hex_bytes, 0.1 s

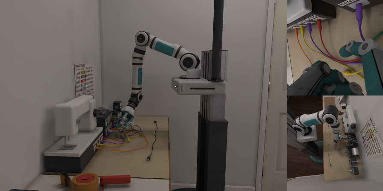R -155 466 1644, -41 71 -56, 81 57 12, 34, tips 0 26 111, 24 -8 143, -15 -17 76, -16 21 144, -27 -9 147. Base. Camera 561, 0 15 99, 100 0 0

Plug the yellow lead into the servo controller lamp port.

7C58257F579A782760C4A800800800800800800800800800804814803800800800800800800
